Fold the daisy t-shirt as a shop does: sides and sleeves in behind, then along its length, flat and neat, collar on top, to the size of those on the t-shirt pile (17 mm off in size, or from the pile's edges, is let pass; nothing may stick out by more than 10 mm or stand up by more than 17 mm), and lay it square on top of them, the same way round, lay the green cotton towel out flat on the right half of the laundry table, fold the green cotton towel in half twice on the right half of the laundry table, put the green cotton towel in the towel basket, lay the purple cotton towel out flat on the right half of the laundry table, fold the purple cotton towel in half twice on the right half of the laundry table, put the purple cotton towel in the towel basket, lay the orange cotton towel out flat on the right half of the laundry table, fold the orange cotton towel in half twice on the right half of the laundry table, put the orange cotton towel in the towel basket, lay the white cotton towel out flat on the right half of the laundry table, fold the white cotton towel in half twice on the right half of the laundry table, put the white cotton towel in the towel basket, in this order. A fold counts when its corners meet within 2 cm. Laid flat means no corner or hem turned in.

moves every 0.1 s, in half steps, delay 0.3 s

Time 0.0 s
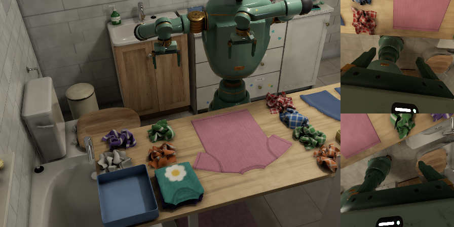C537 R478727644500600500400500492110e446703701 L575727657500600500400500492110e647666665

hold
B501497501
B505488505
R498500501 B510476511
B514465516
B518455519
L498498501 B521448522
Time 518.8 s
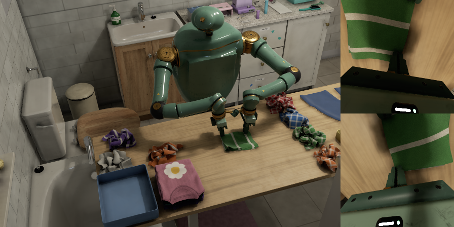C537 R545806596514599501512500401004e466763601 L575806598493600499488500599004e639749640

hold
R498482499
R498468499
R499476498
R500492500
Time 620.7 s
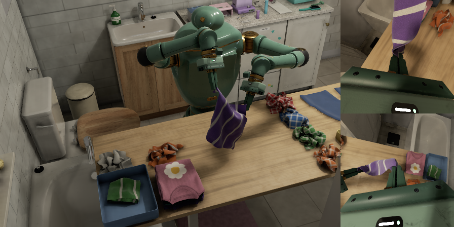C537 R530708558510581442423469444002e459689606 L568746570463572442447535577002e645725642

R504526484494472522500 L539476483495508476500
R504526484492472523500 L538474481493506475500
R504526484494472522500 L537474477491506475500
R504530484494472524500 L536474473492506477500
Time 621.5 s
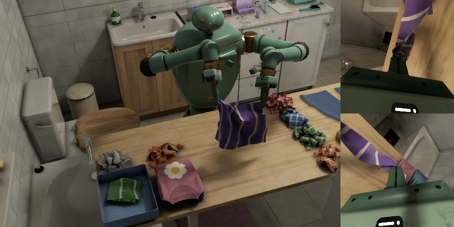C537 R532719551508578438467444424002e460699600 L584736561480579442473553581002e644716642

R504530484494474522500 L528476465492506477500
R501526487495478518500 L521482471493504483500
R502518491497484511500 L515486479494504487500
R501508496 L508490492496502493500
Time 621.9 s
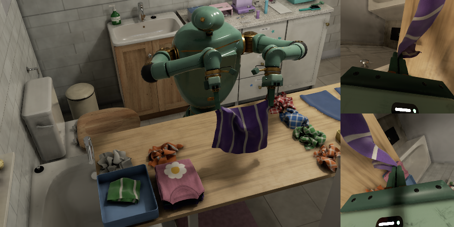C537 R533726546508577437494437422002e462706598 L591731554490578438487561578002e641713640

R500502500501498502500
L501498502
hold
hold
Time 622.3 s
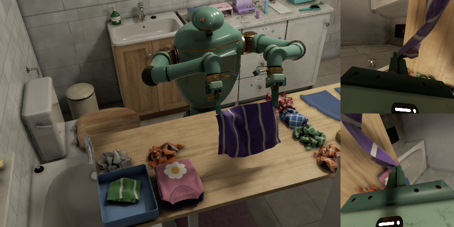C537 R533729544508577437506436423002e462709596 L593729550495577436494564577002e638712639

hold
hold
hold
L498498501
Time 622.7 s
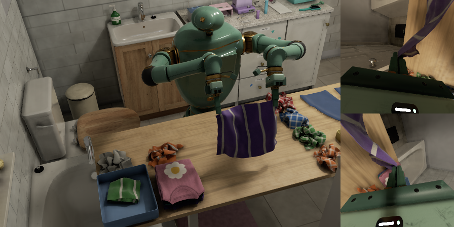C537 R533729545508577437506436423002e462709596 L594729550495576436493564577002e638712639

hold
hold
hold
hold
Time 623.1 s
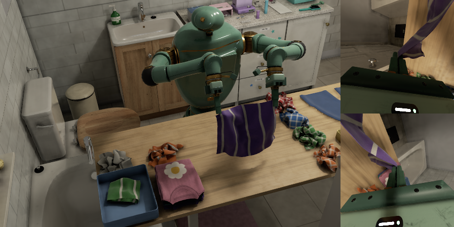C537 R533729545508577437506436423002e462709596 L593729550495576436493564577002e638712639

hold
hold
hold
hold
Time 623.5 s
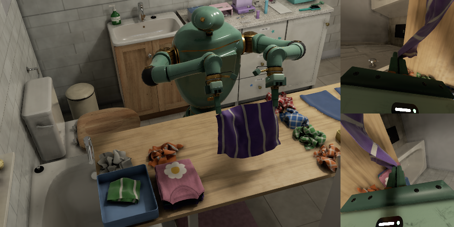C537 R533729545508577437506436423002e462709596 L593729550495576436493564577002e638712639

hold
hold
hold
hold
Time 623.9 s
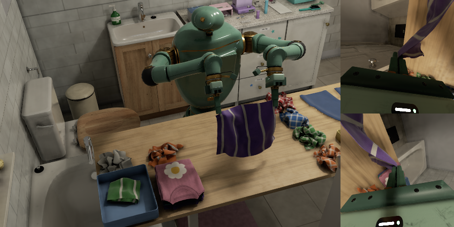C537 R533729545508577437506436423002e462709596 L593729550495576436493564577002e638712639

hold
hold
hold
hold
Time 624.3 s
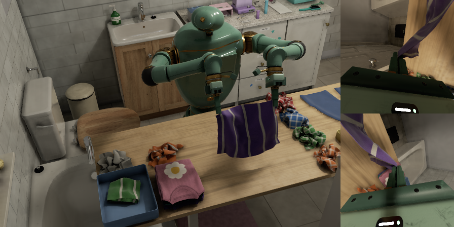C537 R533729545508577437506436423002e462709596 L593729550495576436493564577002e638712639

hold
hold
hold
hold
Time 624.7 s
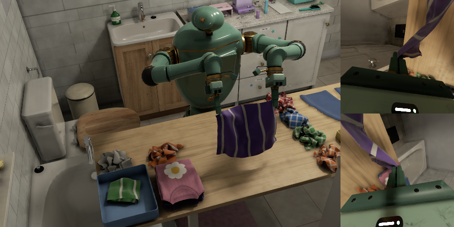C537 R533729545508577437506436423002e462709596 L593729550495576436493564577002e638712639

hold
hold
hold
hold
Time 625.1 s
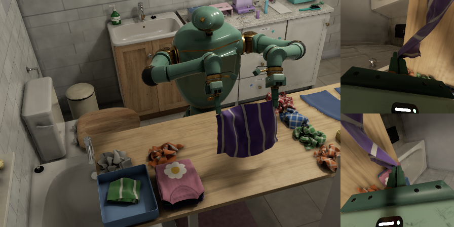C537 R533729545508577437506436423002e462709596 L593729550495576436493564577002e638712639

hold
hold
hold
hold
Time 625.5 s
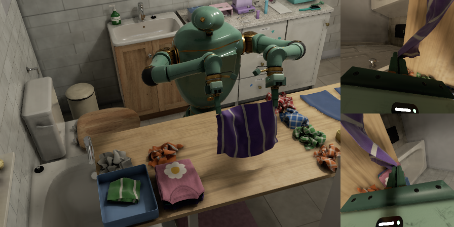C537 R533729545508577437506436423002e462709596 L593729550495576436493564577002e638712639

hold
hold
hold
hold
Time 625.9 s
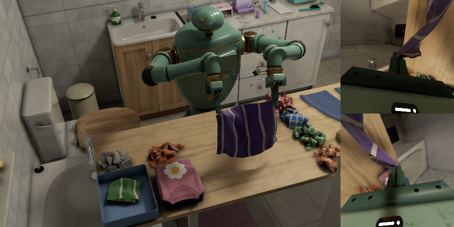C537 R533729545508577437506436423002e462709596 L593729550495576436493564577002e638712639

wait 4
R496504495 L503508495
R491510490499500502500 L506518490
R487516483499502502500 L508528485499500498500
R486522481499502502500 L510534483
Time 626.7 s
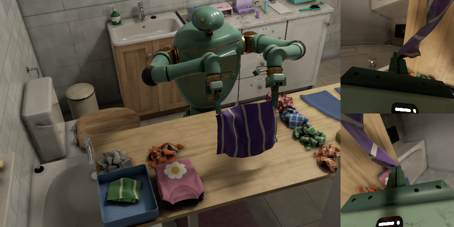C537 R533729544508577437506436423002e462709596 L593729550495576436493564577002e638712639

R489528484499502502500 L508538485499498498500
R491532490499502502500 L507542490
R494536500501502502500 L504544501
R499540511 L501546512502500499500
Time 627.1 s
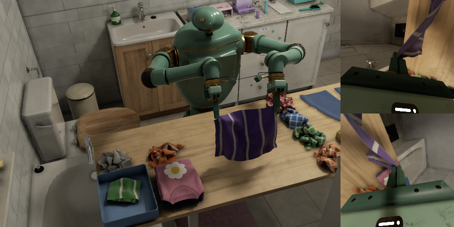C537 R531734541506577436506436423002e461712596 L595735546496577436494564577002e638715638

R499542519502500501500 L499544519
R499544525 L498544523502500501500
R497546534504500499500 L498544532502500501500
R495544543 L497546542
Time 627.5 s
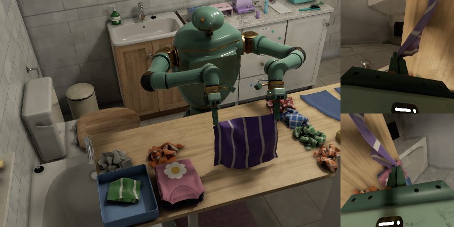C537 R530742541505577436506436423002e460716595 L596745547496577436494564577002e639720638

R493542550502500501500 L496544547502500499500
R492540552502500501500 L497542549
R491540550 L496540547504500499500e523508523
R491542550504500501500 L495540547
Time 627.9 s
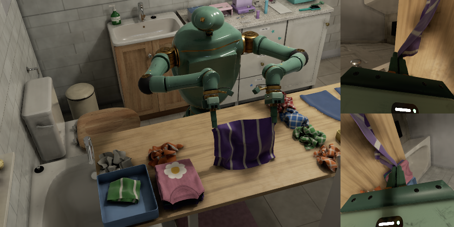C537 R529752549505578438506438422002e457720596 L596755554496578437493563578002e644725641

R493542550 L495538547504500501500
R496546551504500501500 L496544547
R497546555504500501500 L495544547504502501500
R497550557504500501500 L491544548
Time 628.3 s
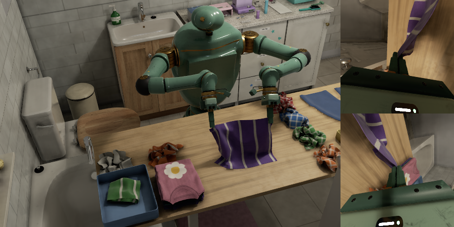C537 R527761559504579439506439421002e453722597 L595764564497579438493561579002e649728646

R496548553 L493544550504500499500
R495546549504500501500 L495542549504500499500
R492546546 L497544549504500501500
R491542542 L496542547
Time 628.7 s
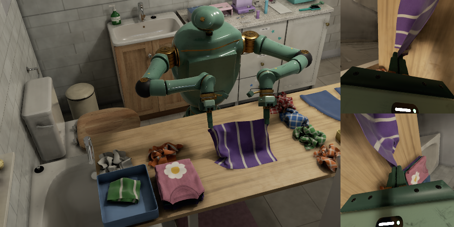C537 R527771571504581441506441420002e452725597 L593773574496580440493560580002e653732650

R494534537502500501500 L498536538
R498524530 L497524528502500499500
R500512515502500499500 L500512515
R499504504
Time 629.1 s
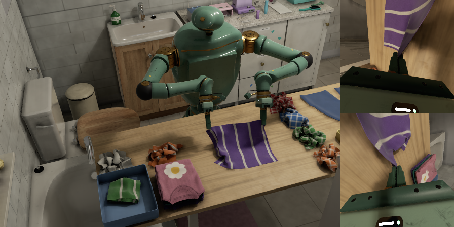C537 R525781580504582442506442419002e453729596 L593783584496581442493558581002e656737654

hold
hold
hold
hold
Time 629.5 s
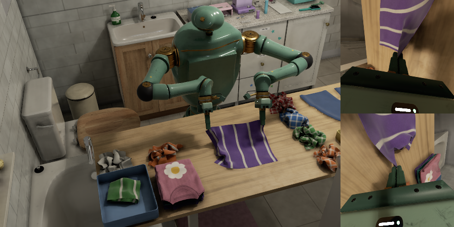C537 R525783583504582443506443418002e454731596 L593785586496582442493557582002e657739656

R498486501 L499492504
R496472499 L498484507
R493460496 L499476511
R490454494 L498472515
R491448496 L498474515
R492448500 L500476515
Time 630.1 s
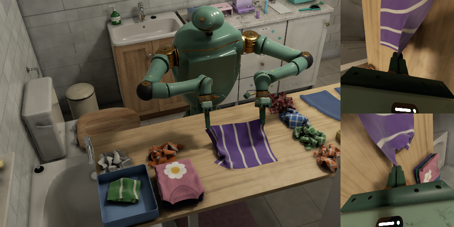C537 R525781583504582443506443418002e453729596 L593784587496582442493557582002e657738656

R493448506 L500482515
R496452514 L499486513
R497460513e501474504 L501490510
R498470507 L500494508
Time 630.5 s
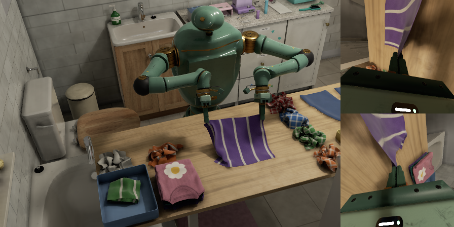C537 R523770582504582443506443418002e450722598 L593778590496582442493557582002e658734657

R497486503
R498494501
hold
hold
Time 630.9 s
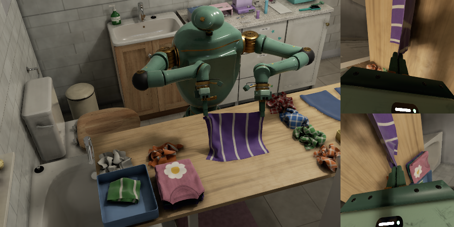C537 R522762584504582443506443418002e450716599 L593776592496582442493557582002e659733658

hold
R500510508500496500500 L502504506502500499500
R502522516502490501500 L501510512
R502532522504486501500 L503518520504500501500
R503538524506484500500 L506520523504500501500
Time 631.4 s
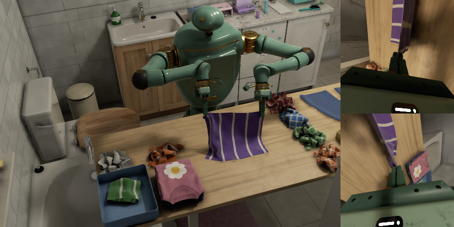C537 R522761584504582443506443418002e450715599 L593776592496582442493557582002e659733658

R502542529504484501500 L507522525504500501500
R502540529504484501500 L504524528506500500500
R502540529506486500500 L502526529506500500500
R504542528506490500500 L501524527506500500500
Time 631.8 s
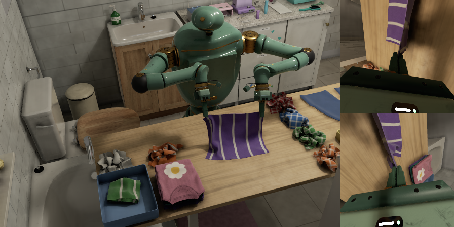C537 R523768588509584446514445417002e448721598 L594780595496583445493555583002e660735660

R504540528504492501500 L501524525506500500500
R502540531505494503500 L503526526506500500500
R500540531507494502500 L505526526506500500500
R502538529507494502500 L503522526506500500500
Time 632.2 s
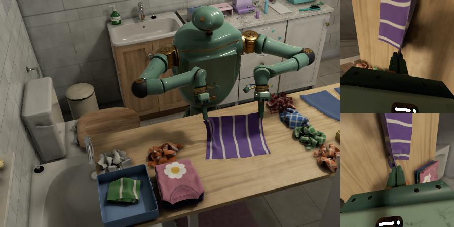C537 R524777594513586450522449417002e448728598 L594785601495585448493552585002e662737662

R502530522504496501500 L502516520
R502522516502498501500 L502510514502500499500
R500510508 L500506508
hold
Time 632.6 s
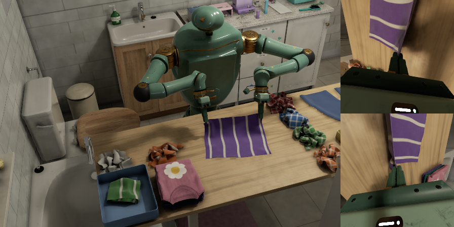C537 R524785600514588455527452416002e449733598 L595790606495588452492548588002e663739665

hold
hold
R501500502
hold
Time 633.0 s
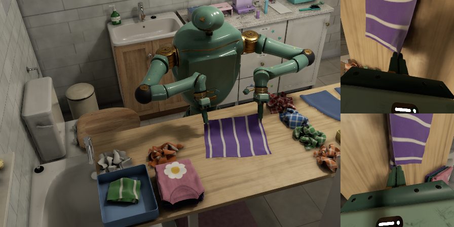C537 R524788602514589456528454416002e450735598 L595792608495588453493547588002e663740666

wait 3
R500504508501504502500 L501504504
R499512517502508506500 L502510508500502500500
R501522525501512510500 L501516512
R502528529502516514500 L500518515500502500500
R502528531502518516500 L499520517502502499500
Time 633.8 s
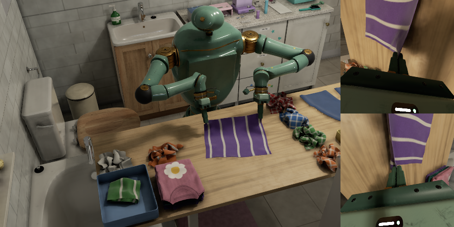C537 R524789602513589456527454416002e451735597 L595792608495588453493547588002e663740666

R502528531503518518500 L500522516501502498500
R502526531503520518500e579490492 L500522515499502498500
R502526529502520516500 L502522514499502498500
R500528529502516516500 L502522514
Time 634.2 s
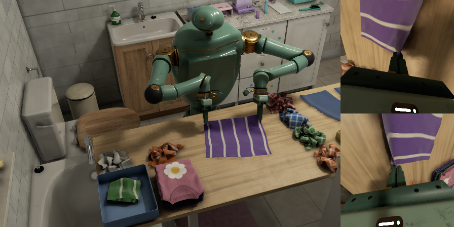C537 R525794608500590456522457412002e464733594 L596796611495588453494547588002e664742668

R500528529502514514500 L502522514499502498500
R500522523503512512500 L501518510
R498514515502510508500 L500512508
R498506507501506504500 L499506504
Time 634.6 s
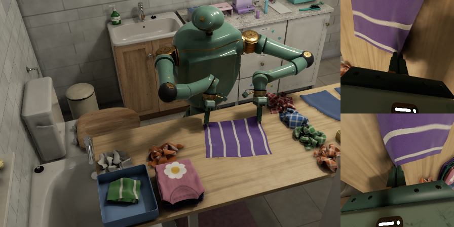C537 R525801614483589459515461409002e481732593 L596801614496588453496547588002e664745669

R499502502
hold
hold
hold
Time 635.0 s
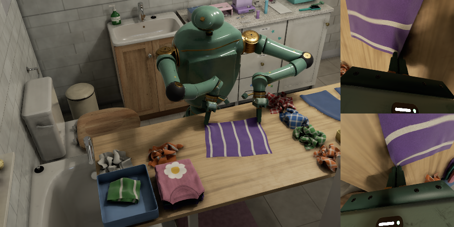C537 R525804617475589461510462408002e488732593 L596804616496588453497547588002e664747671

hold
hold
R500500500
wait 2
R499498502502500499524 L500498506504500499530
R499496502504500499500 L501498510508500498500
R497494505506500498500 L500494515512500499500
R497492505508498498500 L501490518514500498500
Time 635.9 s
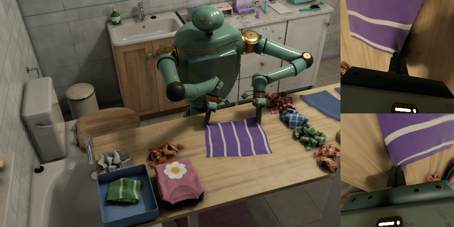C537 R525804617475589461510463408002e488732593 L596805616496588453497547588002e664747671

R499488504510498497500 L500488521516500498500
R499484504513498496500 L500486521520498497500
R499480504515498496500 L500482521520498497500
R497476503515498496500 L497478519520498497500
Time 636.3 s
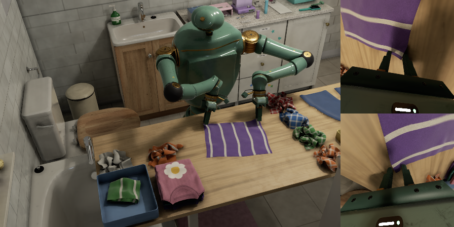C537 R525803618476591466511467406026e485732593 L596803619497592461497539592032e664745669

R499464496512494492500e454496498 L495468512522494496500
R500454485512492490500 L494458502522490496500
R502452477510490491500 L490452494520490497500
R503452474506490492500 L490452493516490498500
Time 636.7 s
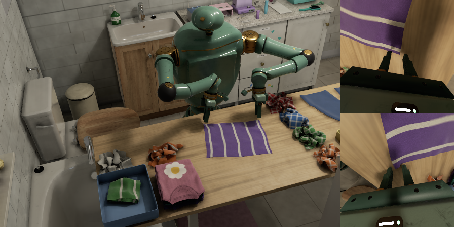C537 R525798619480595475511477403026e478731593 L596799623500597475496525597032e663740665

R502462479505494495500 L492462492512492497500
R501474483503496497500 L494472493508496498500
R501486489 L497486497504498499500
hold
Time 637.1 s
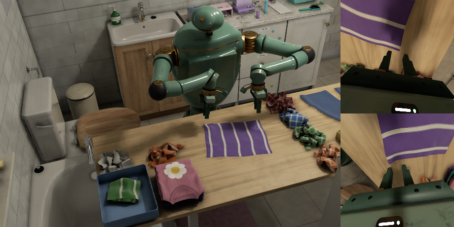C537 R525788614488597480517482403026e468728593 L594789622504599488490513599032e659731658

hold
L498498501
hold
hold
hold
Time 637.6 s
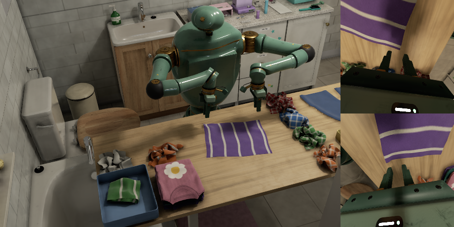C537 R525786612489598481518483403026e465726594 L594787621505599490488510599032e657727655

hold
L500500500
L502502499
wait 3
R503500489502492499524 L494498500500492500518
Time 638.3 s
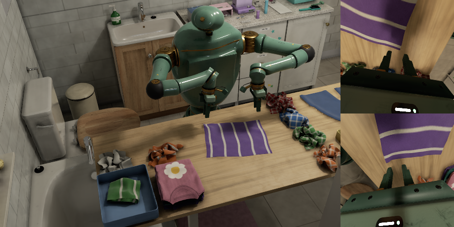C537 R525786612489598481518483403026e465726593 L594787621505599490488510599032e657728655

R510498476502484499500 L487496499501482502500
R513498465504474499500e486530502 L481498499501474502500
R517500458504468499500e484538502 L479498500501468502500
R520500451504464499500e488538503 L477498498501464504500
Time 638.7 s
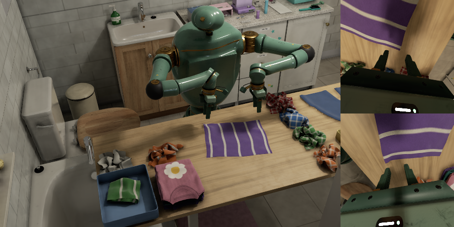C537 R526786610490598482522484404050e465727594 L593787621505599491484510598050e657727655

R523498450504464499500 L476498496501464504500
R526498451506464498500 L475498499503464503500
R529496455506466498500 L474498497502464501500
R529496455504466499500 L476498496501464502500
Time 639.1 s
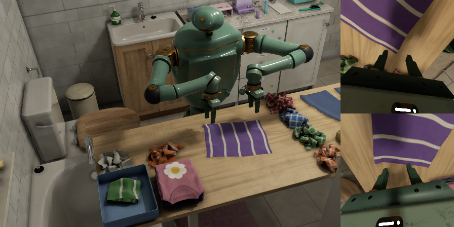C537 R530786601494598483544487411050e462734594 L588787621505600492461509592050e654725650

R528498453504464499500 L477500498501466504500
R526500453503464497500 L474500497501466504500
R525500456503464497500 L474498497501464504500
R527502457504466499500 L473500499501464502500
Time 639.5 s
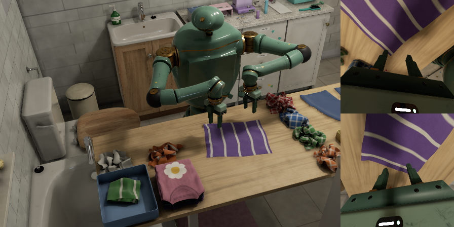C537 R536785590499599487565491425050e464739594 L583787620505600495438507578050e649722646

R532504458504466501500e538526502 L471502500501464502500
R534508457503466503500 L472504495501466504500
R536510459503466503500 L469508494501464504500
R539512460502466501500 L470512496501464502500
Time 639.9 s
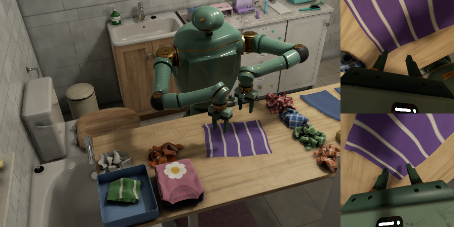C537 R541786581502600491583493444050e468744595 L577787619504600497419505559050e644719642

R540514464502468501500 L468514497501466502500
R541516461502468501500 L468516497499466504500
R543520461502466501500 L468518497499464504500
R543524461502466501500 L468518497501464504500
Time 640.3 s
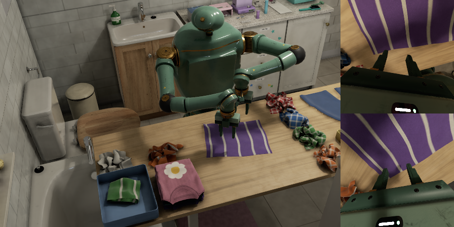C537 R549788572502600496594497467050e479749595 L571789618503600499406503535050e638718637

R544524463502468501500 L466520497501466502500
R536518473501476502500 L473518499501474502500
R526512482499482502500 L482512501501480502500
R514504492498490501500 L490504501
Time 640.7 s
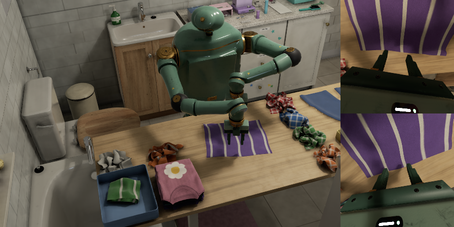C537 R558793563501600500600499491050e493751597 L564793617501600500400501509050e632718633

hold
R500498500
hold
hold
